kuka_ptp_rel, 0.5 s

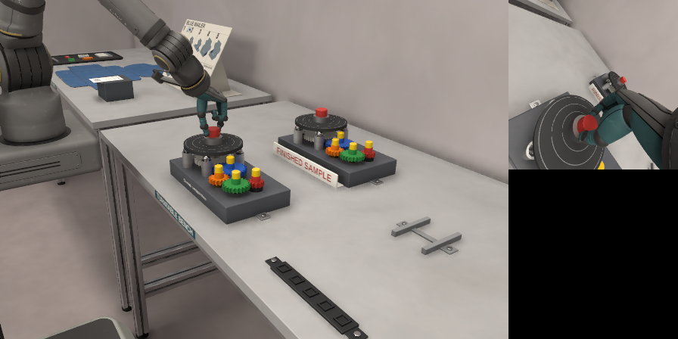R joints 78 20 39 121 42 27 -90, 411 -194 127, 0 0 -100, 98 21 0, 15, tips 10 18 105, 14 55 105, 5 38 58. Torso joints 576. Base. Camera -37 -1094 457, 48 78 -40, 85 -53 0

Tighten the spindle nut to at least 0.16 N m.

GRIP(21.3)
SET_thumb({thumb_x -7.2, thumb_y -16.2, thumb_z 2.4})
SET_index({index_x 3.0, index_y 15.5, index_z 3.0})
